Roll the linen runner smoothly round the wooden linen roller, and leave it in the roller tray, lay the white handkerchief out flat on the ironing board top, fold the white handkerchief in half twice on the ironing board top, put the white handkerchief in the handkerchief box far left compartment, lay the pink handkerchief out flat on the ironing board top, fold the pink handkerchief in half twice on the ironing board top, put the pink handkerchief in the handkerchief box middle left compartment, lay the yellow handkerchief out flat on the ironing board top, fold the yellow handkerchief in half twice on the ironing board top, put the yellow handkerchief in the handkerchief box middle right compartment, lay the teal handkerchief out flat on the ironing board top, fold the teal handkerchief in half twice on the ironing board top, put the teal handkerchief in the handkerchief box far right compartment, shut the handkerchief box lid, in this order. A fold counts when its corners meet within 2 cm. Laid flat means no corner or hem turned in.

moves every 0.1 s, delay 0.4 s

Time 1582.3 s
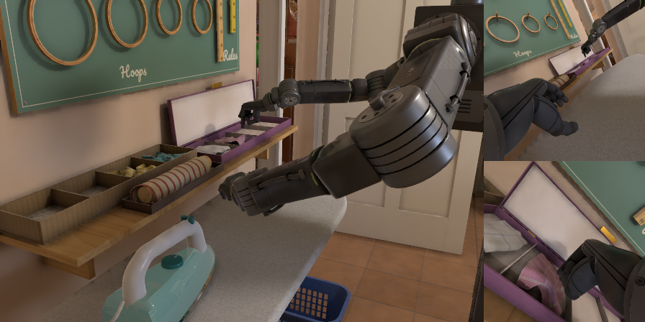C517 R499578605463591517417460539000t518537568i514540605m505537563r492533556l481532551e610545587 L500588462504584555542548423040t512487605i518435606m503434606r489434602l477432592e546528370

R506504504499498498500
R506504505499498497500
R506504505499498497500
R506505504499498497500
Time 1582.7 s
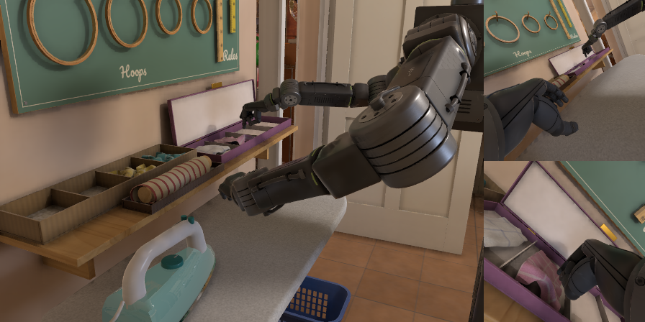C517 R500579606465592516416461539000t518537568i514540605m505537563r492533556l481532551e611548586 L500588462504584555542548423040t512487605i518435606m503434606r489434602l477432592e546528370

R506505504499498497500
R506505504499498497500
R506505504498498497500
R506506504498497496500
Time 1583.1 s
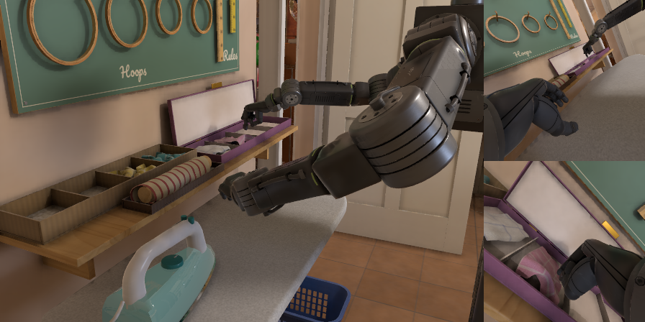C517 R502580608467593514414464537000t518537568i514540605m505537563r492533556l481532551e611546587 L500588462504584555542548423040t512487605i518435606m503434606r489434602l477432592e546528370

R505506504498497496500
R504506504498497496500
R503507504498497496500
R503507504
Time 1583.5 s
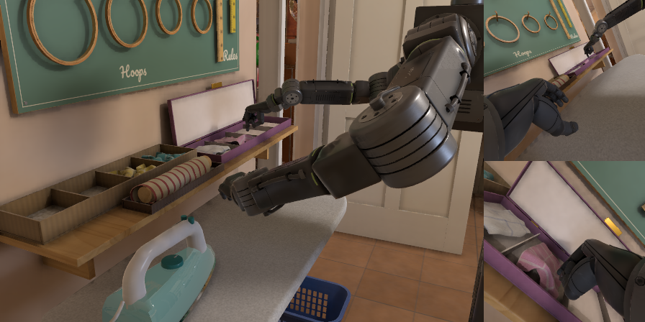C517 R503582609470594513413467536000t518537568i514540605m505537563r492533556l481532551e612545588 L500588462504584555542548423040t512487605i518435606m503434606r489434602l477432592e546528370

R502507503
R501507502500499499500
R501507502
R500508502
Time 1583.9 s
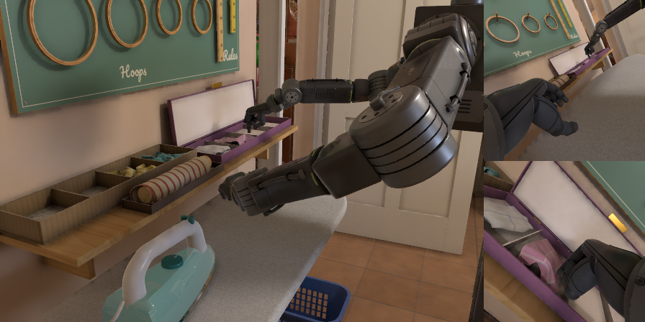C517 R504584610473596510410472534000t518537568i514540605m505537563r492533556l481532551e612544589 L500588462504584555542548423040t512487605i518435606m503434606r489434602l477432592e546528370

R499508502
R499508502
R498507503
R498507503
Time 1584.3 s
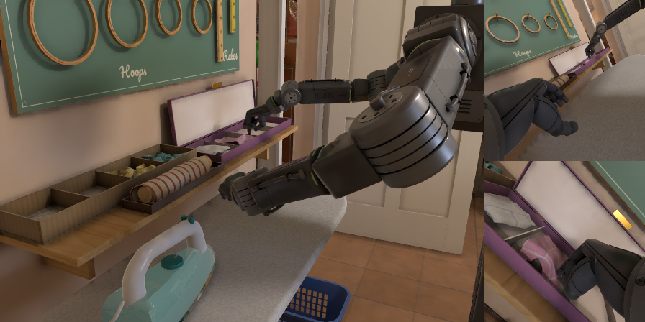C517 R505586611475596509409473532000t518537568i514540605m505537563r492533556l481532551e611543589 L500588462504584555542548423040t512487605i518435606m503434606r489434602l477432592e546528370

R498506503
R498506504
R497505504
R496504504
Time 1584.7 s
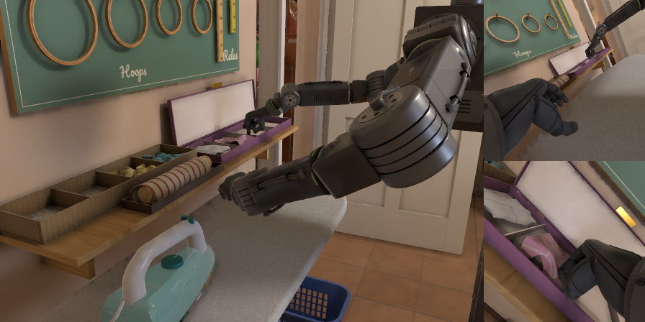C517 R504588612475596509409474532000t518537568i514540605m505537563r492533556l481532551e610544588 L500588462504584555542548423040t512487605i518435606m503434606r489434602l477432592e546528370

R495503503
R495502504
R494502504
R494501504
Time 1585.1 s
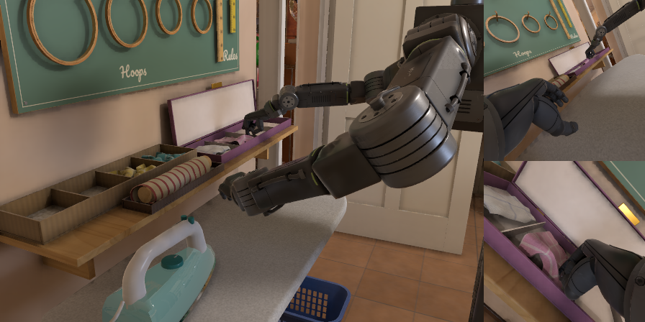C517 R503590613475596509409474532000t518537568i514540605m505537563r492533556l481532551e608544587 L500588462504584555542548423040t512487605i518435606m503434606r489434602l477432592e546528370

R494500504
R494500504
R494501504
R493501504
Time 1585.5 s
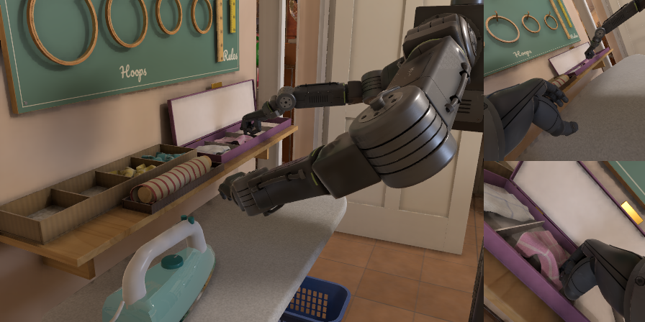C517 R501591614475596509409474532000t518537568i514540605m505537563r492533556l481532551e605544586 L500588462504584555542548423040t512487605i518435606m503434606r489434602l477432592e546528370

R493501503
R493501504
R493501503
R493501503
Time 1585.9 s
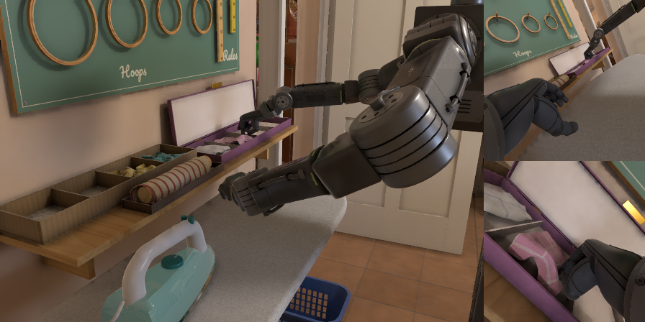C517 R499591616475596509409474532000t518537568i514540605m505537563r492533556l481532551e602543585 L500588462504584555542548423040t512487605i518435606m503434606r489434602l477432592e546528370

R494500504
R494500503
R494501503
R494501502
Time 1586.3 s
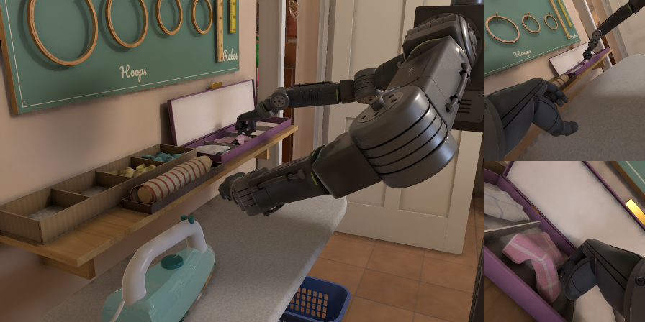C517 R496591617475596508409474532000t518537568i514540605m505537563r492533556l481532551e599542583 L500588462504584555542548423040t512487605i518435606m503434606r489434602l477432592e546528370

R494500502
R495498501
R496496501
R498495500
